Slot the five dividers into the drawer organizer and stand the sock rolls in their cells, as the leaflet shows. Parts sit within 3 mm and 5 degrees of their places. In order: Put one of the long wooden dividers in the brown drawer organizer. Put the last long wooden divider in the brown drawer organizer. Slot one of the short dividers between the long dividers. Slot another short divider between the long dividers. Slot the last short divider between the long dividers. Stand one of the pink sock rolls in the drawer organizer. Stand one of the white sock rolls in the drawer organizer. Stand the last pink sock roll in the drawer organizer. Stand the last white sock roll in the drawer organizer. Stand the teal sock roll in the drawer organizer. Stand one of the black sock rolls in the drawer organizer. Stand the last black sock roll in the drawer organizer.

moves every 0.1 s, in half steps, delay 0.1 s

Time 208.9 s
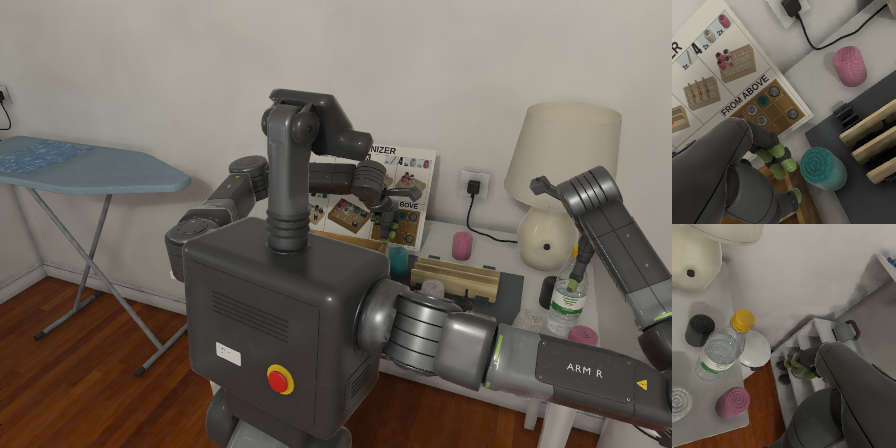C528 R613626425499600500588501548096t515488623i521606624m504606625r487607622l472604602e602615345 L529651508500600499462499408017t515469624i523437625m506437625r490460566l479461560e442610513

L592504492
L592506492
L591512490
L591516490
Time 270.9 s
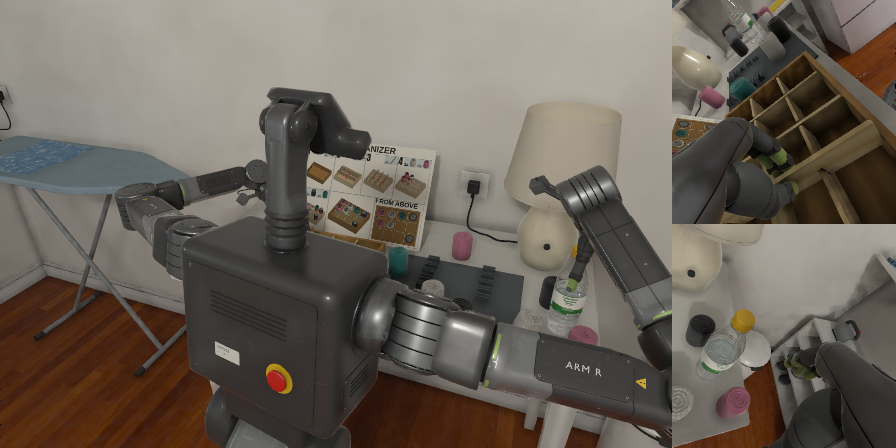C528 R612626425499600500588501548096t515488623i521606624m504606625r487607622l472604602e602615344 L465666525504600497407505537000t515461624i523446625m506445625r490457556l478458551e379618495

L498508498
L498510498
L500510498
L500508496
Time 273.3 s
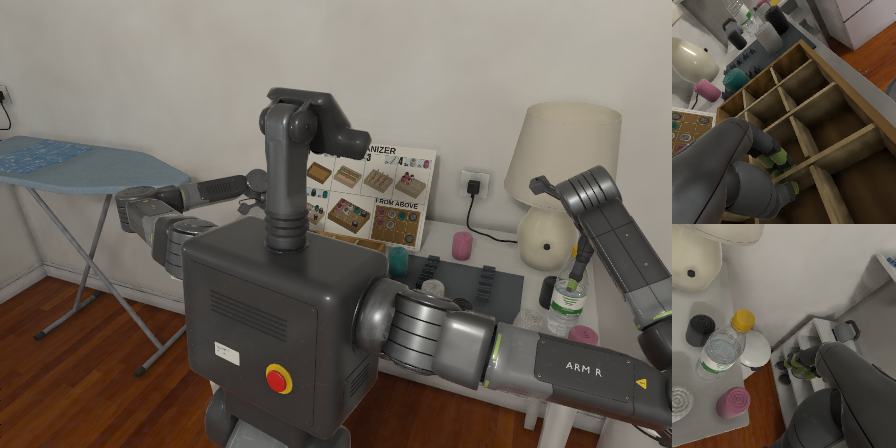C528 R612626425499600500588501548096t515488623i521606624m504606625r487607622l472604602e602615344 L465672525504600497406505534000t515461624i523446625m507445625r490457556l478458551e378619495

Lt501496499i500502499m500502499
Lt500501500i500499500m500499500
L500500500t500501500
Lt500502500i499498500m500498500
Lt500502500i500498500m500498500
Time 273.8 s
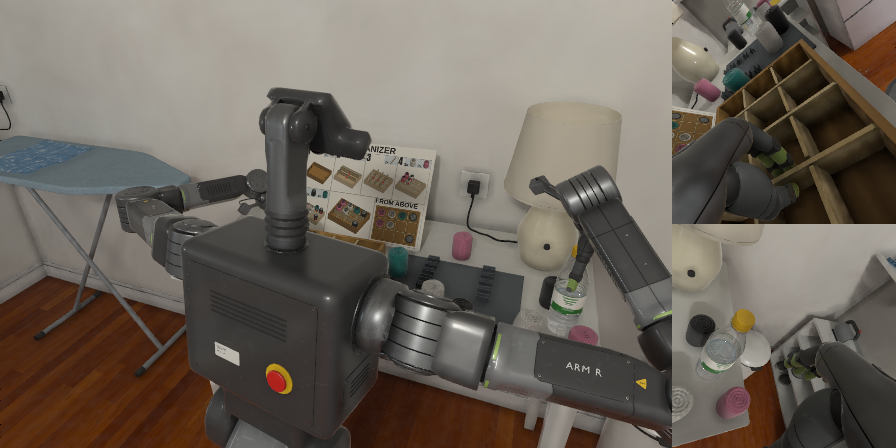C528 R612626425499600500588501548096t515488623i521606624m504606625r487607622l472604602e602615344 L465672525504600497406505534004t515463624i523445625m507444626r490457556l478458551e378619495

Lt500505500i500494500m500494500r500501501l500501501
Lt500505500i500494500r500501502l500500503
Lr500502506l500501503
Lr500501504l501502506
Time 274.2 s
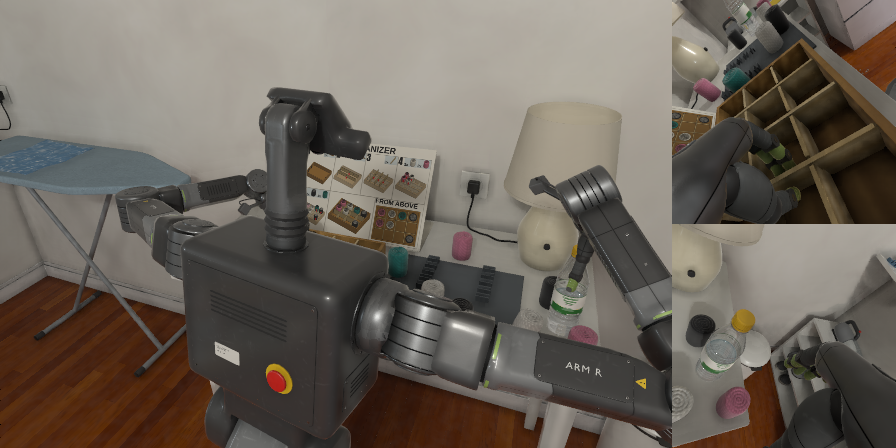C528 R612626425499600500588501548096t515488623i521606624m504606625r487607622l472604602e602615345 L465673526504600497406505534015t515468624i523439625m507438626r490458558l478459553e378620495

hold
Lt500501500i501499500r500500502l500500503
Ll500500502
Lr500500502
Lr500500502
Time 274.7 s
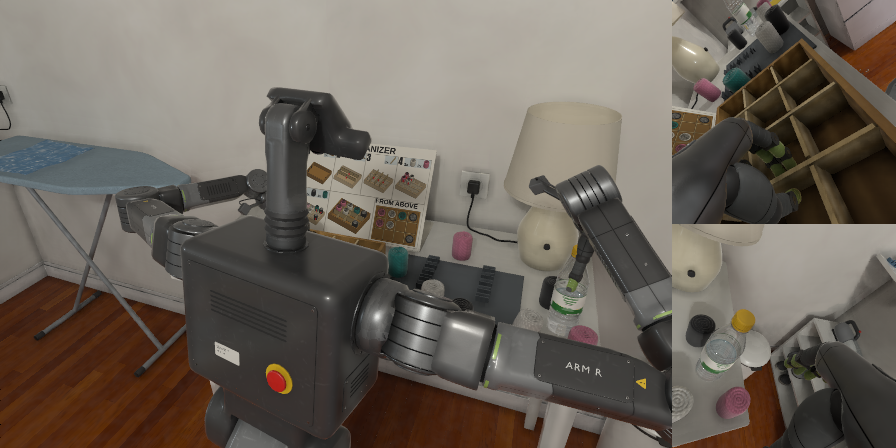C528 R612626425499600500588501548096t515488623i521606624m504606625r487607622l472604602e602615344 L465672526504600497406505534017t515469624i524437625m507437626r490459563l478461559e378620495

L498496498r500500502
L498484498r500500502
L500470500
L500464500
L500464498
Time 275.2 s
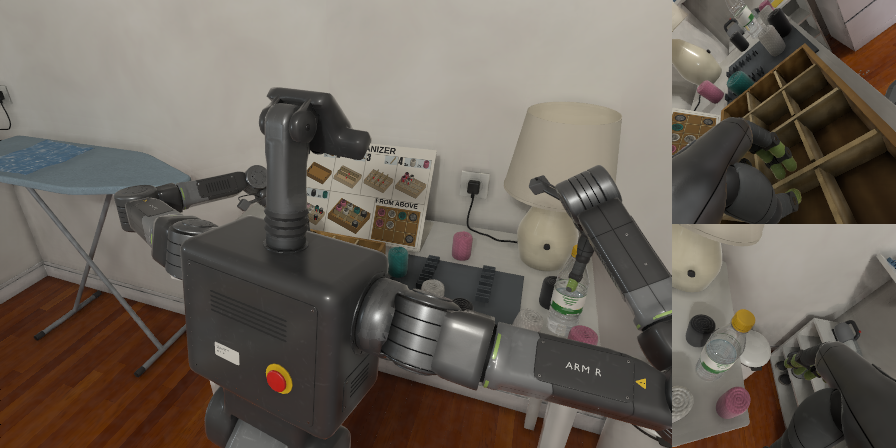C528 R612626425499600500588501548096t515488623i521606624m504606625r487607622l472604602e602615344 L465669526504600497406505534017t515469624i524437625m507437626r490459565l478461559e378619495

L498478498
hold
L500498500
hold
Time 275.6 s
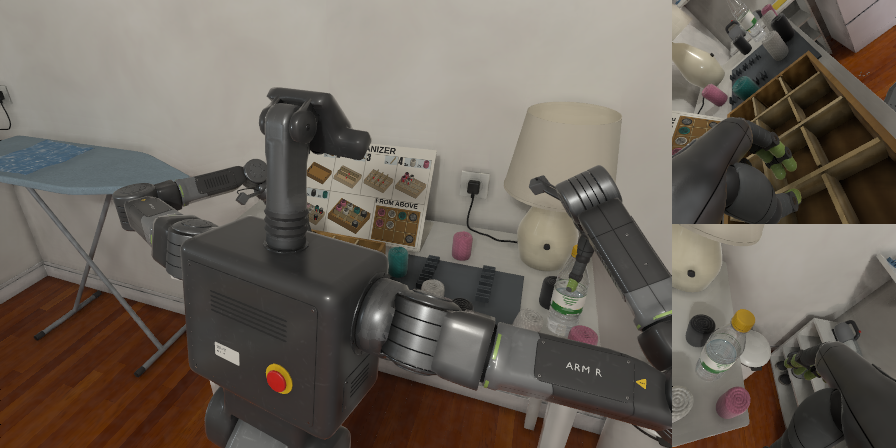C528 R612626425499600500588501548096t515488623i521606624m504606625r487607622l472604602e602615344 L465665525504600497406505534017t515469624i524437625m507437626r490459566l478461559e378618495

L502496500
L512482499500496500500
L528466497500492500500t500503500i500498500m500497499
L548454497500490500500t500508500i500492500m500492499
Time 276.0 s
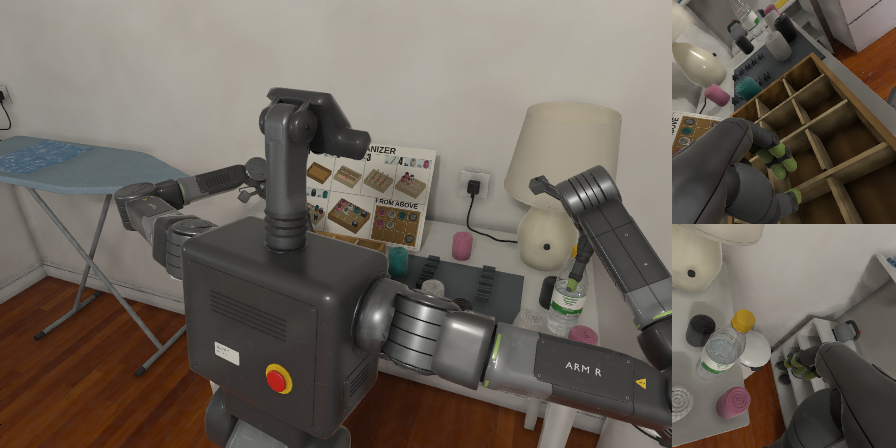C528 R612626425499600500588501548096t515488623i521606624m504606625r487607622l472604602e602615344 L467663526504600497406505532017t515469624i524437625m507437626r490459566l478461559e379618495

L564452499500486500500t500513500i500487500m500487500
L574460498502482500500t500516500i500484500m500484500
L580474497502480502500t500517500i500483500m500483500e548492531
L582482497500478502500t501516500i500485500m500485500
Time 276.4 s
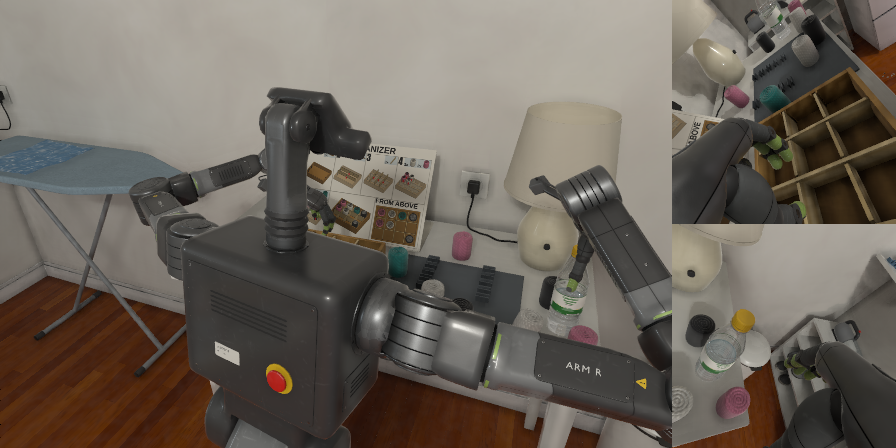C528 R612626425499600500588501548096t515488623i521606624m504606625r487607622l472604602e602615344 L481654525504600498403504522049t514485624i524421625m507421625r490459566l478461559e386617500

L588484496500478500500
L590486496500478500500t500505500
L590486496502478500500
L594488496502478500500e575488528
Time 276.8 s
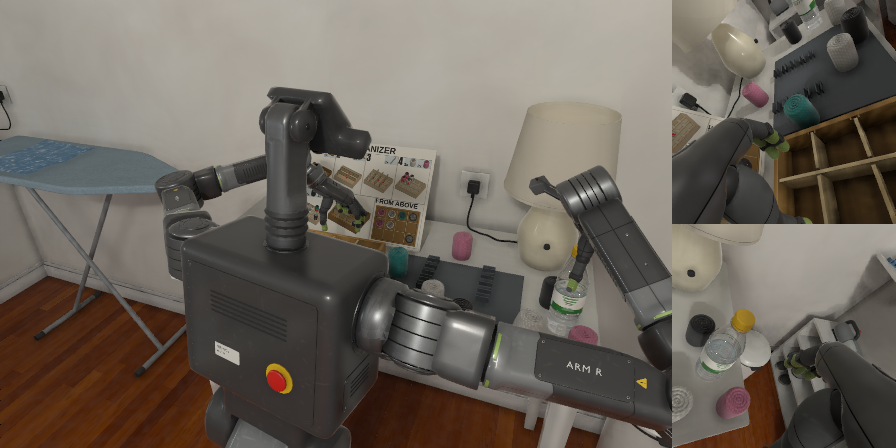C528 R612626425499600500588501548096t515488623i521606624m504606625r487607622l472604602e602614344 L500651525503600498400503506074t515498625i524409625m507409625r490459566l478461559e399616507

L592492498500478500500
L591494500500478500500
L591494500502478500500
L593496502502478500500
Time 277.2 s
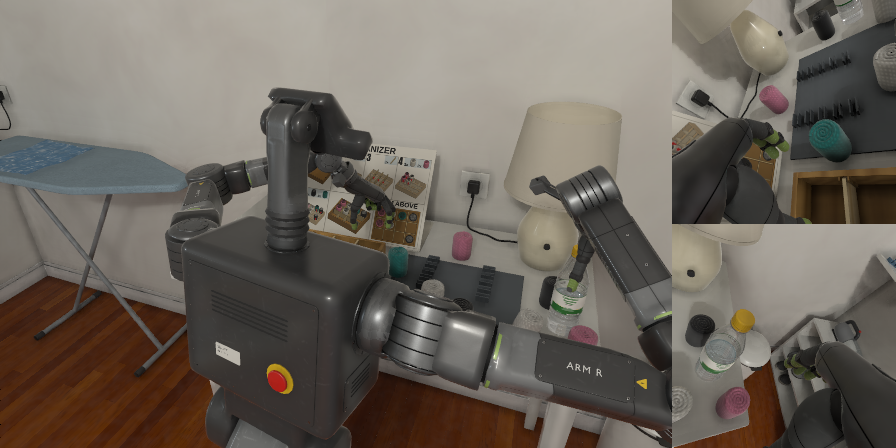C528 R612626425499600500588501548096t515488623i521606624m504606625r487607622l472604602e602615345 L520650525502600499401502490074t515498625i524409625m507409625r490459566l478461559e416614513

L591498504502480500500
L591498504502480500500e593486500
L591498506502480500500
L591500508500480500500
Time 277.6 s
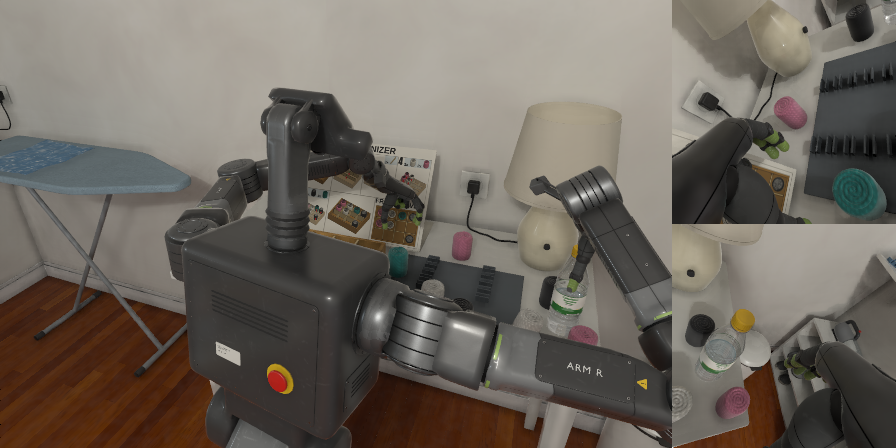C528 R613626425499600500588501548096t515488623i521606624m504606625r487607622l472604602e602615344 L540650526502600500403502475074t515498625i524409625m507409625r490459566l478461559e435612514

L588504511500482502500
L588504513502482500500
L588506515502480500500
L586508515502480500500
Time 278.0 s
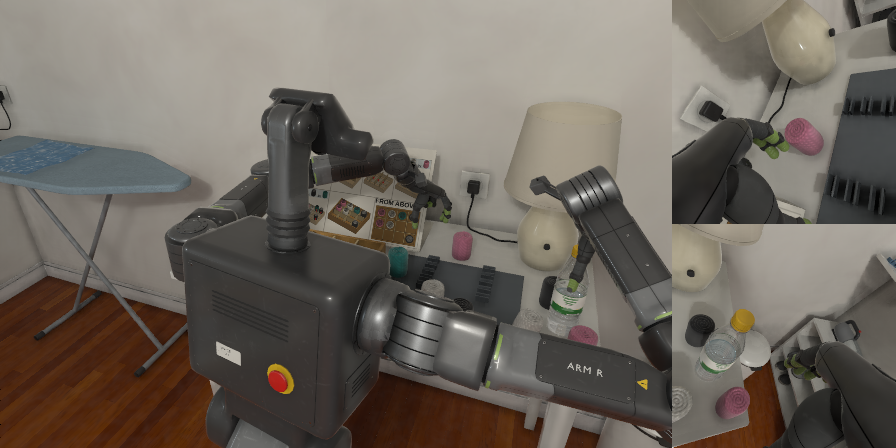C528 R613626425499600500588501548096t515488623i521606624m504606625r487607622l472604602e602615345 L560651528501600499408501462074t515498625i524409625m507409625r490459566l478461559e456611510

L584510515502482500500
L574518516502488500500
L562526515
L543526511
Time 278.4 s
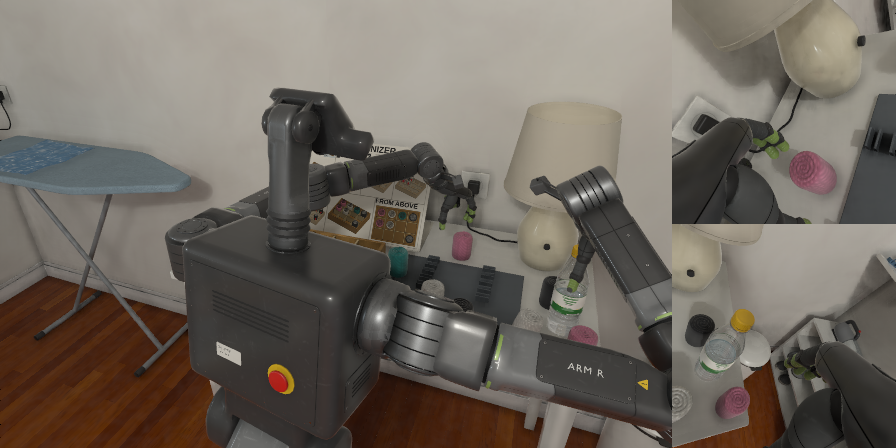C528 R613626425499600500588501548096t515488623i521606624m504606625r487607622l472604602e602615345 L577654531500600500412500452074t515498625i524409625m507409625r490459566l478461559e478611499

L527518507
L511510505
hold
hold
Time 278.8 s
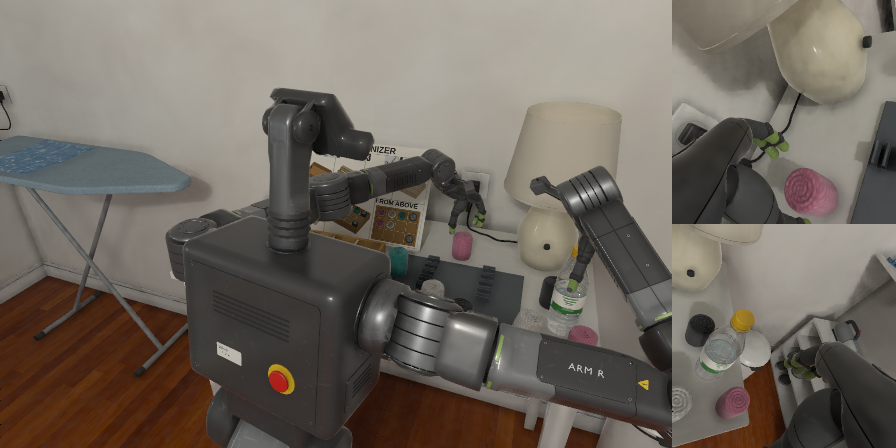C528 R613626425499600500588501548096t515488623i521606624m504606625r487607622l472604602e602615345 L583658533500600500412500452074t515498625i524409625m507409625r490459566l478461559e490612488

hold
hold
hold
L494498499
hold
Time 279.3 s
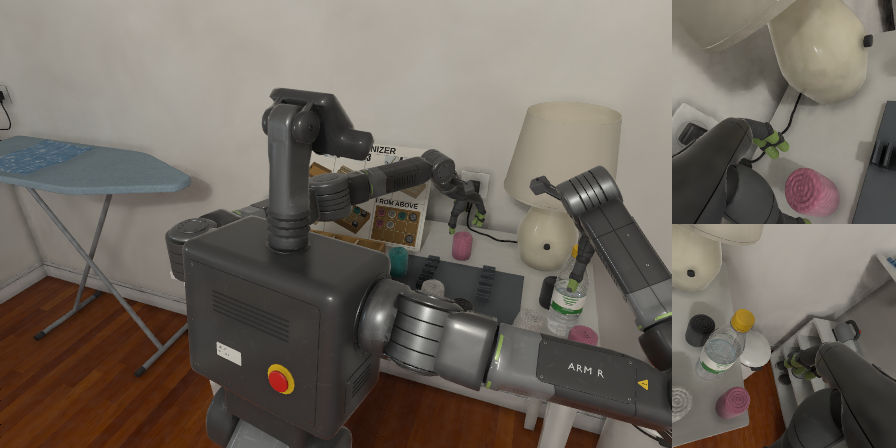C528 R613626425499600500588501548096t515488623i521606624m504606625r487607622l472604602e602615345 L583658533500600500412500452074t515498625i524409625m507409625r490459566l478461559e490612488

hold
L496496496
hold
L496498498
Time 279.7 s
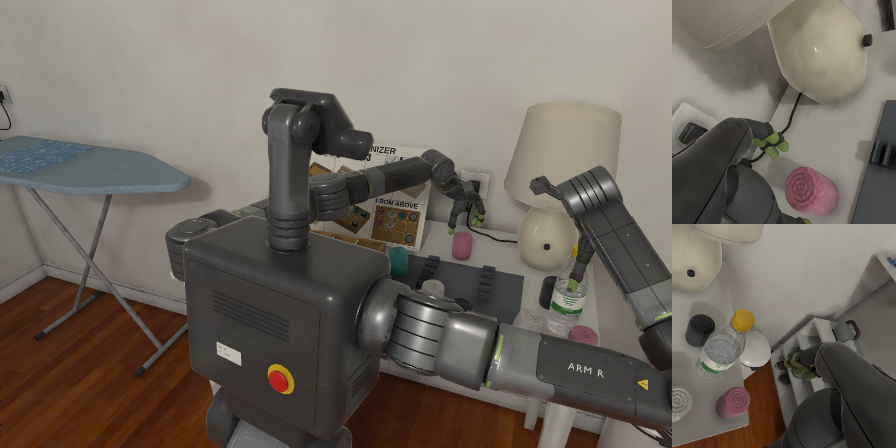C528 R613626425499600500588501548096t515488623i521606624m504606625r487607622l472604602e602615345 L583658533500600500412500452074t515498625i524409625m507409625r490459566l478461559e489612489

L496506498
L494516497
L494522499500498500500
L496520498
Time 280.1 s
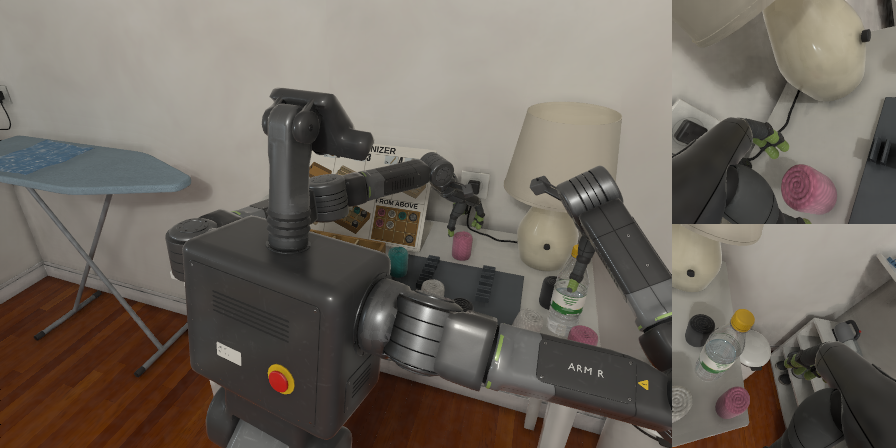C528 R613626425499600500588501548096t515488623i521606624m504606625r487607622l472604602e602615345 L582661533500600500412500452074t515498625i524409625m507409625r490459566l478461559e489613490

L496518498
L496518498
L496520498
L498518498
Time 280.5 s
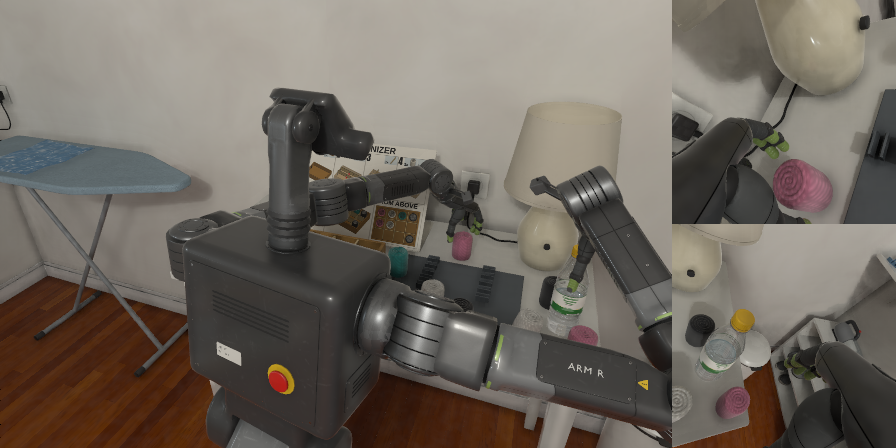C528 R612626425499600500588501548096t515488623i521606624m504606625r487607622l472604602e602615345 L582665533500600500413500451074t515498625i524409625m507409625r490459566l478461559e488616490

L496510498
hold
hold
hold
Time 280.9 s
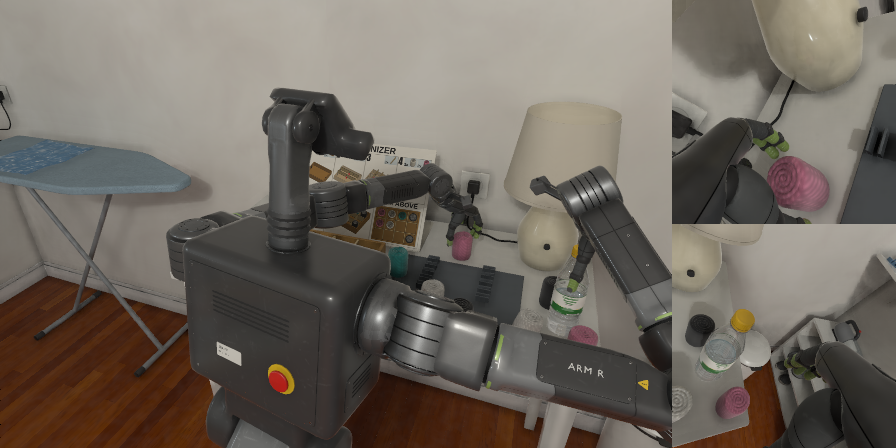C528 R612626425499600500588501548096t515488623i521606624m504606625r487607622l472604602e602615345 L582668533500600500413500451074t515498625i524409625m507409625r490459566l478461559e489617489

Lt500498500i500503500m500503500
Lt500493500i500509500m500508500
Lt500489500i500512500m500512500
Lt500489500i500511500m500511500
Lt500491500i500505500m500505500
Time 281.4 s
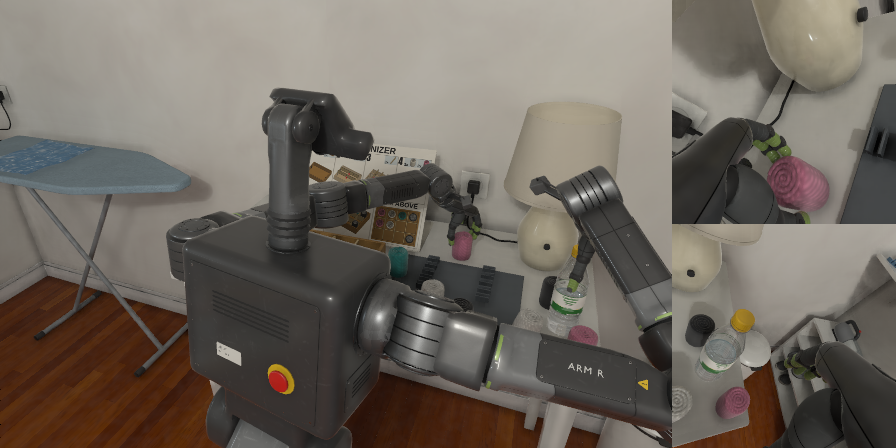C528 R613626425499600500588501548096t515488623i521606624m504606625r487607622l472604602e602615345 L582668533500600500413500451056t515489625i524419625m507419625r490459566l478461559e489617489

Lt500497500i500503500m500503500
Lt500501500i500501500m500501500
Lt501497499i499503499m500503499
Lt501492499i499505500m499504499r500500497l501500497
Lt501489499i499505500m499505499
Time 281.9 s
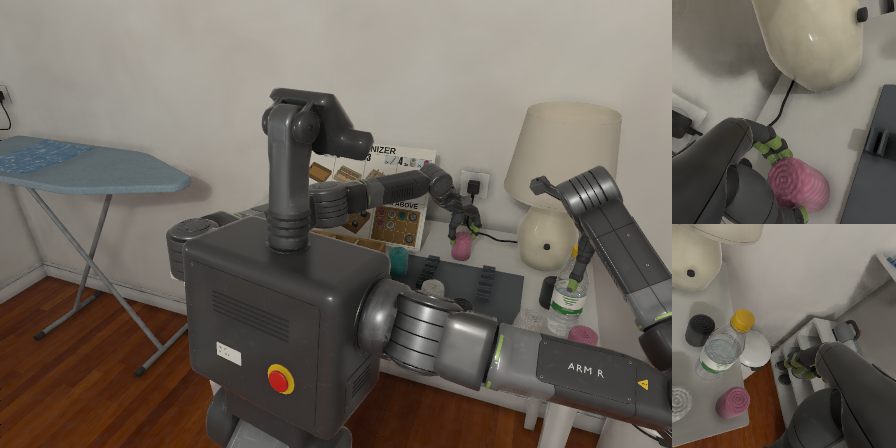C528 R612626425499600500588501548096t515488623i521606624m504606625r487607622l472604602e602615345 L582668533500600500413500451048t515486625i524423625m507423625r490459566l478461559e489617489

Lr500500497
Lt500489499i500507499m500507499r500500497l500500498
Lt500491499m500506499l500500498
Lt500492499i500506499r500500497l500499498
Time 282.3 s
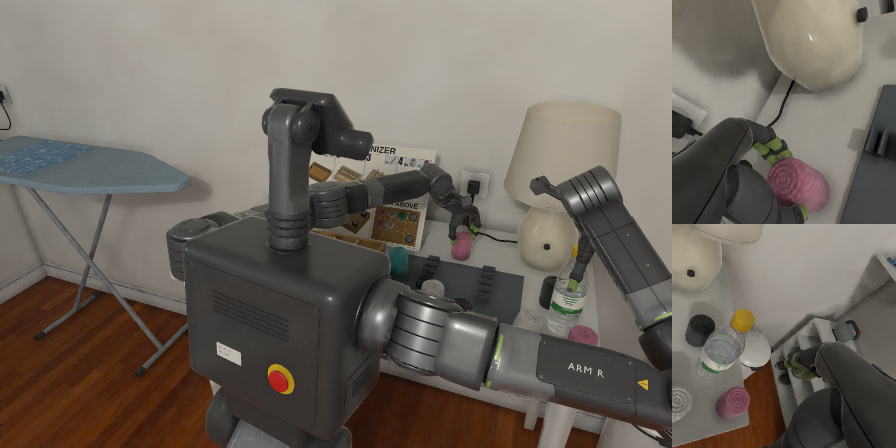C528 R612626425499600500588501548096t515488623i521606624m504606625r487607622l472604602e602615345 L582668533500600500413500451046t515484624i524424626m506424625r490460562l479461556e489617489

Lt500493499i499504499m500504499r500499497l500499498
Lt500495500i499503500m500503500l500499498
Lm500502500r500499499
Lr500499501l500500501
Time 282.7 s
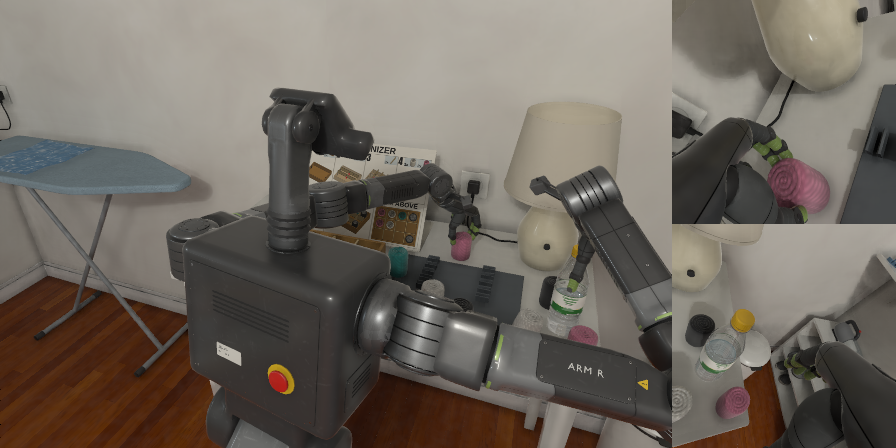C528 R612626425499600500588501548096t515488623i521606624m504606625r487607622l472604602e602615345 L582668533500600500413500451046t515486625i524424626m506424626r490459558l478459553e489617489

Lt500495499
Lt500494499r500500502
Lt500489499i500505499m500505499r500500501
Lt500487499i500506499m500506499r500500498l500500499
Lt500487498i500507499l500499498
Lt501487498m500506498r500499497
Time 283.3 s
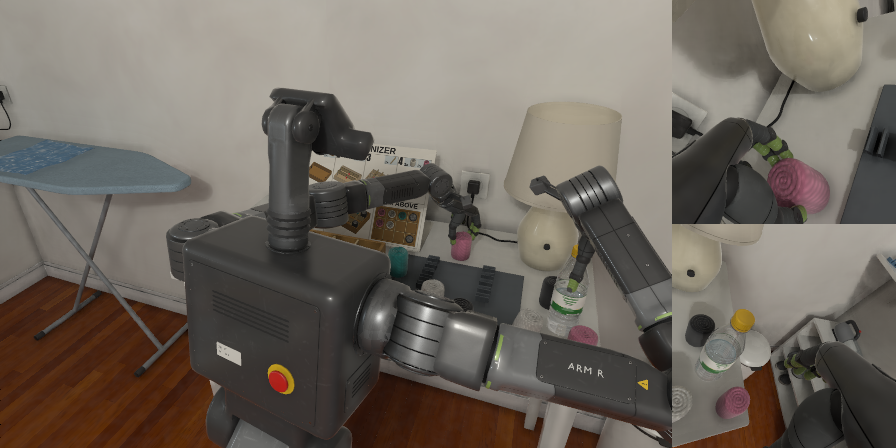C528 R612626425499600500588501548096t515488623i521606624m504606625r487607622l472604602e602615345 L582668533500600500413500451045t514485625i524425625m506425626r490458559l478459553e489617489

Lm500507498l500499498
hold
L498494498
L498478498
L496460496
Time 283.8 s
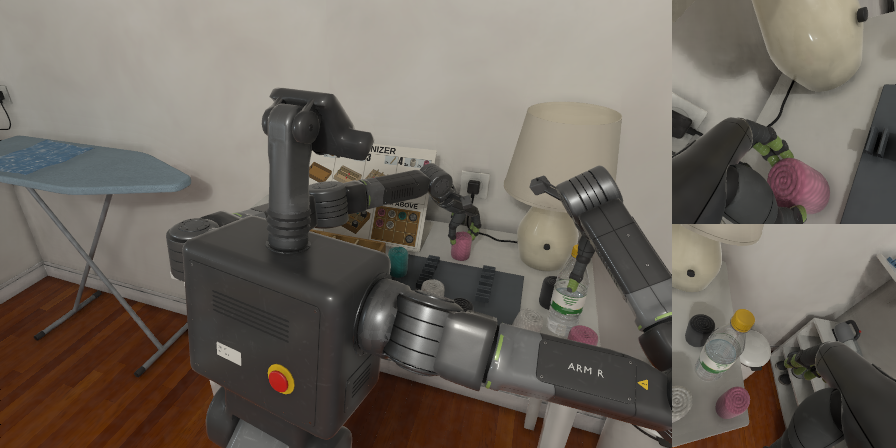C528 R612626425499600500588501548096t515488623i521606624m504606625r487607622l472604602e602615345 L582668533500600500413500451045t514485624i524425626m506425625r490457557l478458551e489617489

L485442496e484466518
L473432495
L451436493
L432448489498500500500
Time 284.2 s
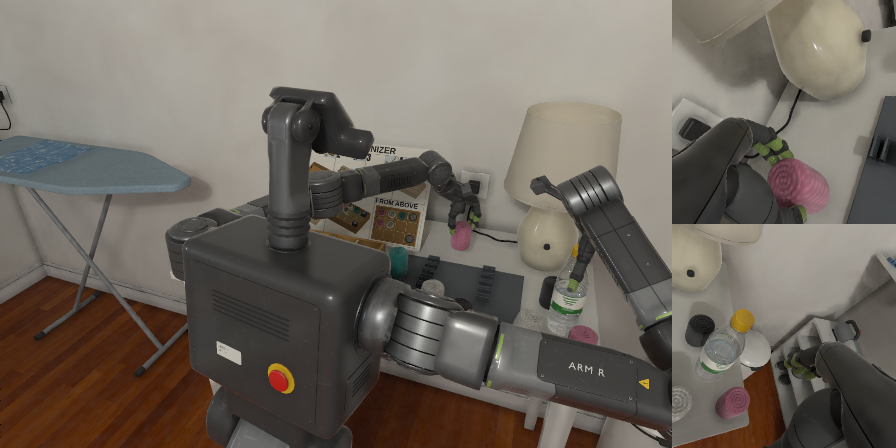C528 R613626425499600500588501548096t515488623i521606624m504606625r487607622l472604602e602614344 L580657532500600501413501451045t514485624i524425626m506425625r490457556l478458551e484611494

L421460491
L417472491498502500500
L417480493e414490542
L417484497500504500500
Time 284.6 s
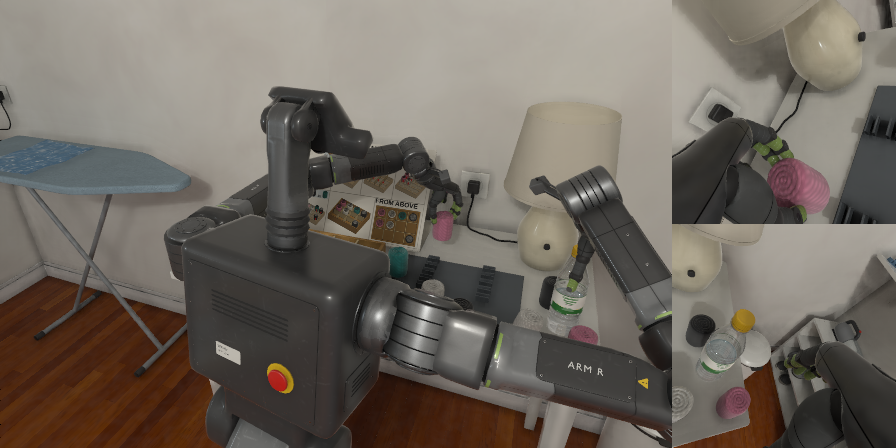C528 R612626425499600500588501548096t515488623i521606624m504606625r487607622l472604602e602614344 L565649530500600500412500452045t514485624i524425626m506425625r490457556l478458551e465608506

L418490501498506502500
L414488503498506500500
L412492504
L410492506500504500500e417498511
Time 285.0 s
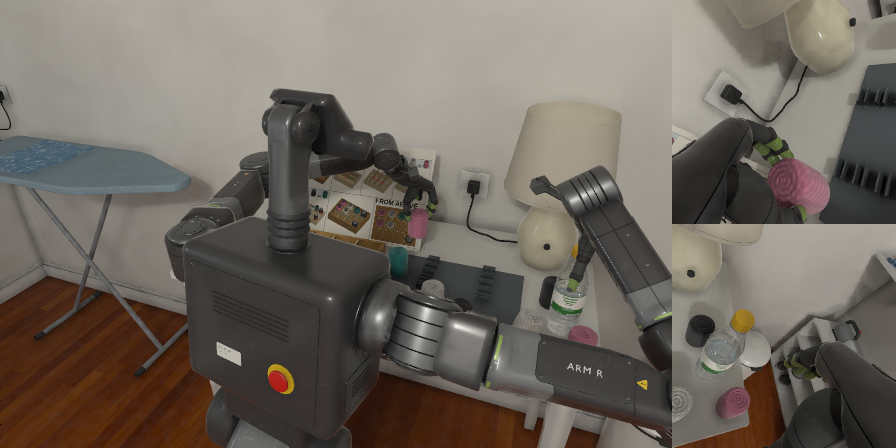C528 R613626425499600500588501548096t515488623i521606624m504606625r487607622l472604602e602615345 L548647530500600500411500455045t514485624i524425626m506425625r490457556l478458551e447607512

L410494508500506502500
L411494510498506500500t502488499i498507499r499499499
L411496510498506500500
L411494510
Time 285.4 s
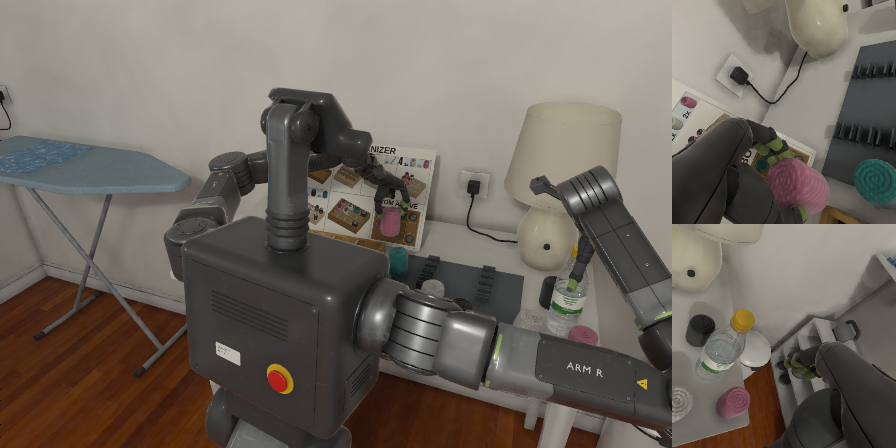C528 R612626425499600500588501548096t515488623i521606624m504606625r487607622l472604602e602615344 L529646532501600500409501458045t514485624i524425625m506425625r490457556l478458551e428608514

L413494509500504500500
L413496513500506500500e424498484
L413498515
L415498515
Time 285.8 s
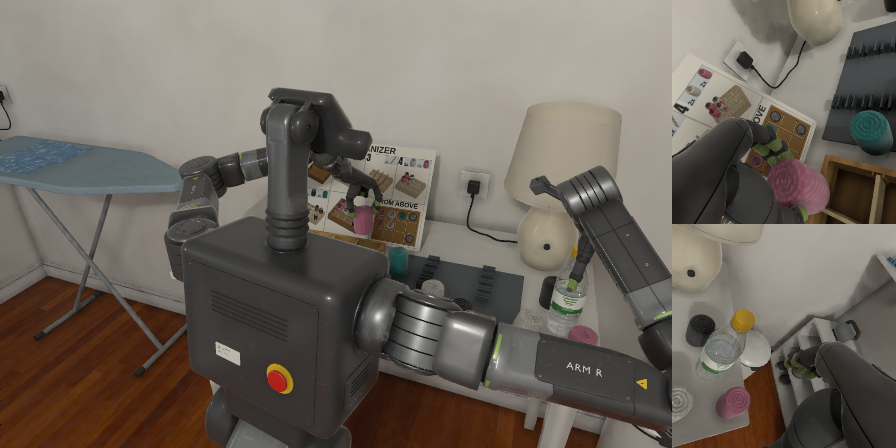C528 R612626425499600500588501548096t515488623i521606624m504606625r487607622l472604602e602614344 L510645534501600501408501461045t515485625i523425625m506425625r489457556l478458551e411609512

L415502517
L414500519
L414502519
L414504519
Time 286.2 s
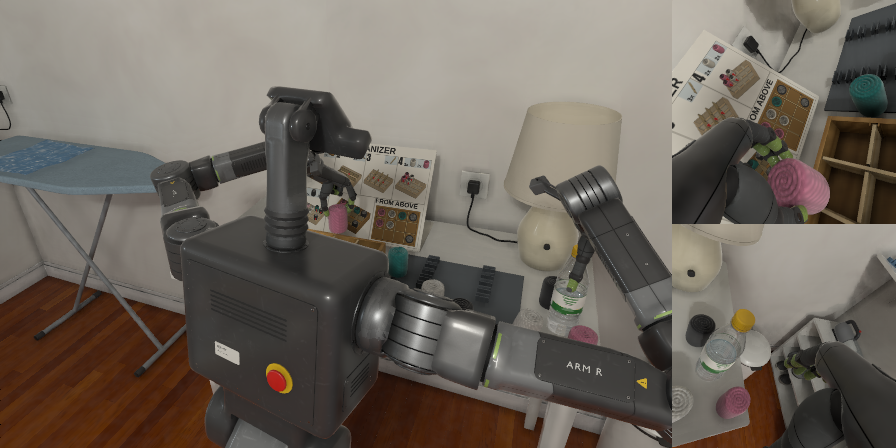C528 R612626425499600500588501548096t515488623i521606624m504606625r487607622l472604602e602614344 L493645538501600501408501461045t515485625i523425625m506426625r489457556l478458551e396610506

L418504521
L416506521t500486498m501505499
L424510518
L433510517
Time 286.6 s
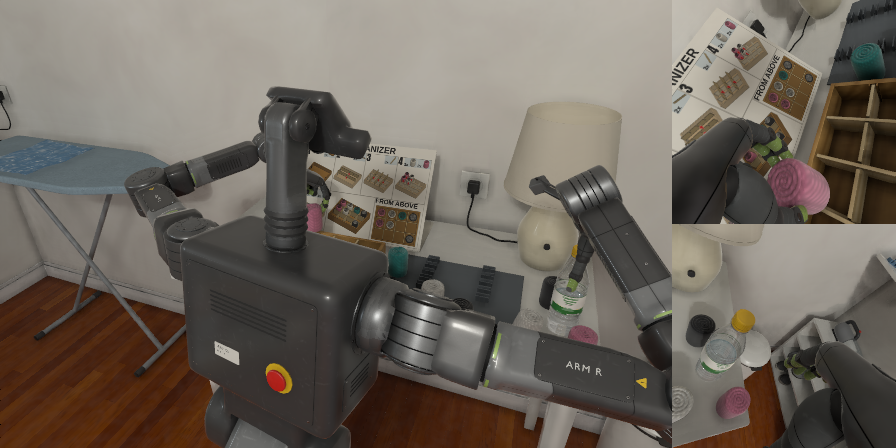C528 R612626425499600500588501548096t515488623i521606624m504606625r487607622l472604602e602614344 L475647543501600501408501461045t515485625i523425625m506425625r489457556l478458551e384611499

L451512513
L467514510
L482510504
hold
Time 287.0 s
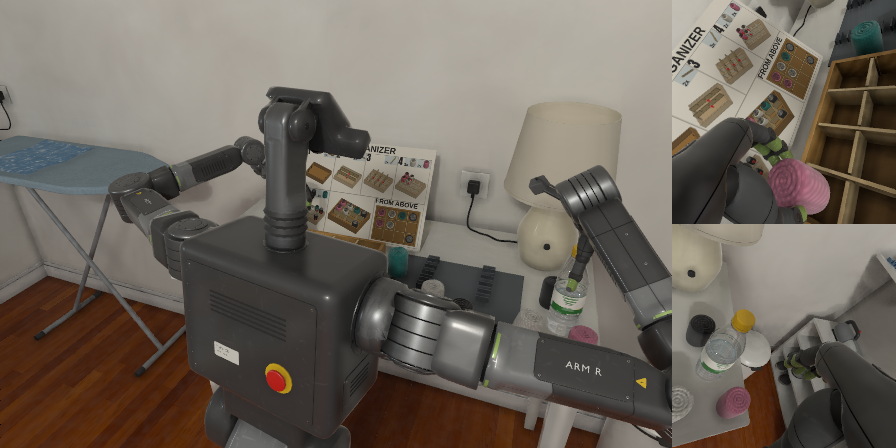C528 R612626425499600500588501548096t515488623i521606624m504606625r487607622l472604602e602614344 L464650546501600500408501461045t514485624i523425625m507425625r489457556l478458551e377612494

hold
Lt502487499
hold
hold
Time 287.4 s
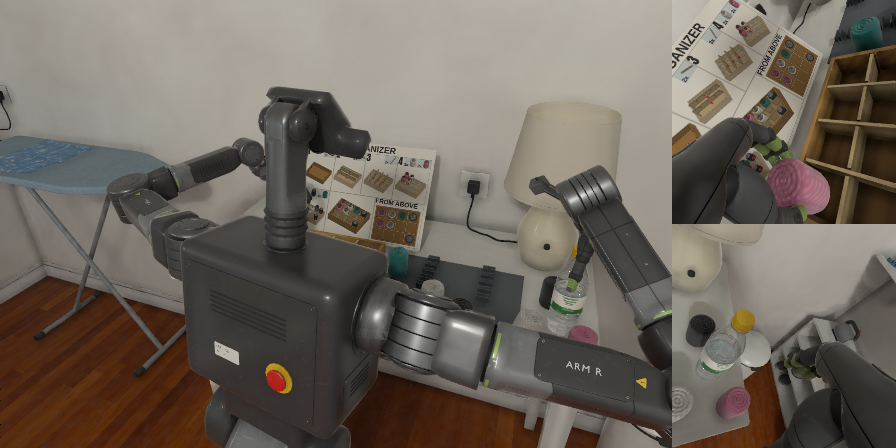C528 R612626425499600500588501548096t515488623i521606624m504606625r487607622l472604602e602614344 L463651546501600500408501461045t514485625i523425625m507425625r489457556l478458551e377612494

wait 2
L502498500
hold
L502498498
L500498498
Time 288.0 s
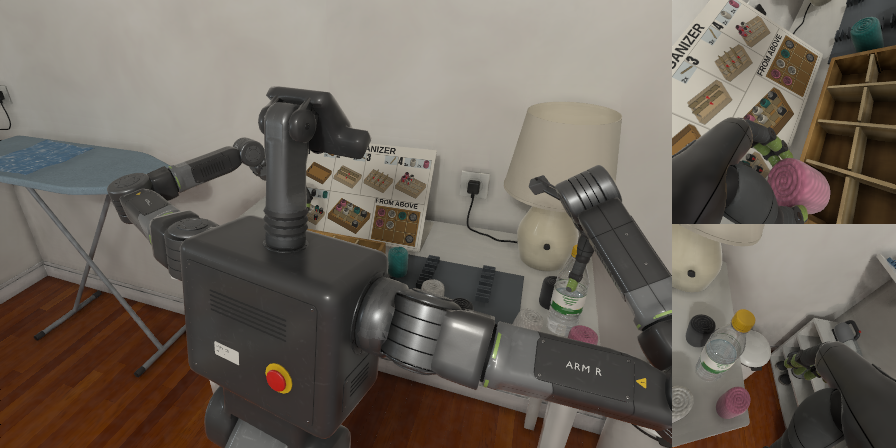C528 R612626425499600500588501548096t515488623i521606624m504606625r487607622l472604602e602614344 L463651546501600500408501461045t515485625i523425626m507425625r489457556l478458551e377612494

hold
hold
L500502498
L500508496
L498516496500500502500
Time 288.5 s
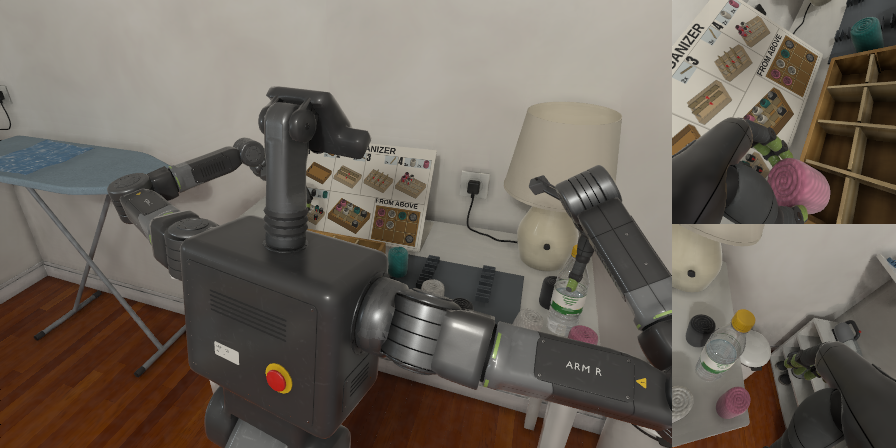C528 R612626425499600500588501548096t515488623i521606624m504606625r487607622l472604602e602614344 L464651546501600500408501461045t515485625i523425626m507425625r489457556l478458551e377612494

L498522496
L500524498
L500524498
L500524498502500500500
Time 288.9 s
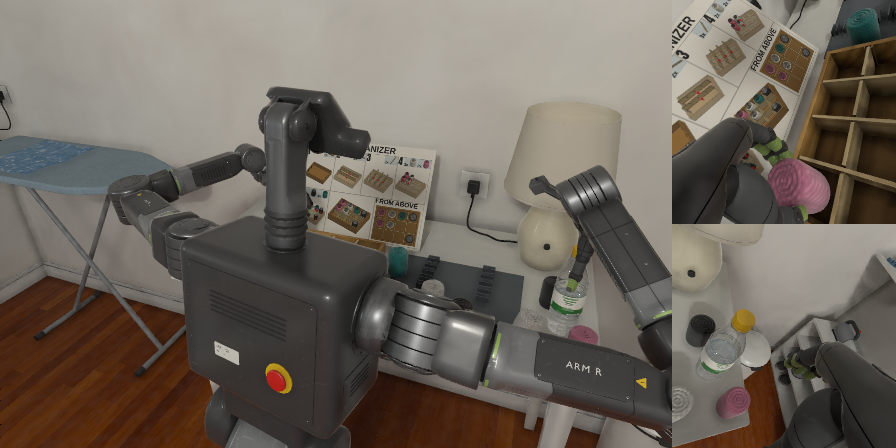C528 R612626425499600500588501548096t515488623i521606624m504606625r487607622l472604602e602614344 L464655546500600500408500461045t515485625i523425626m507425625r489457556l478458551e377613494

L500522498e498498498
L500522498
L500520498
L500516498
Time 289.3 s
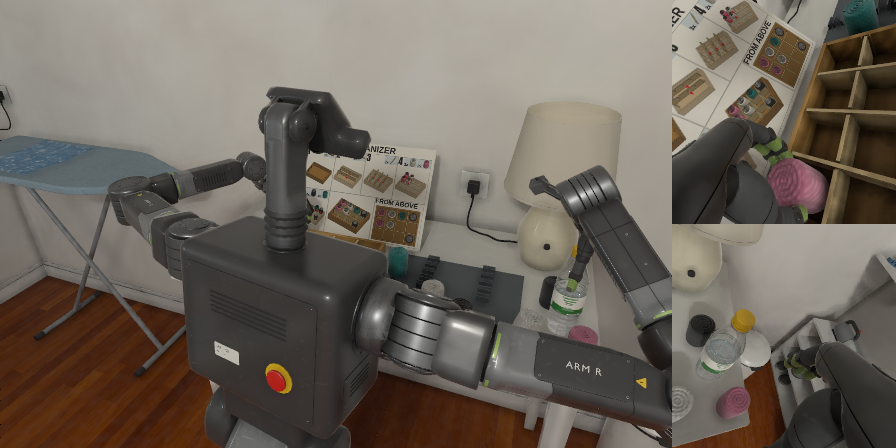C528 R612626425499600500588501548096t515488623i521606624m504606625r487607622l472604602e602614344 L464661546500600501408500461045t515485625i523425626m507425625r489457556l478458551e377613494

L500510500t500487498i500506499m499506498
hold
hold
L498498498
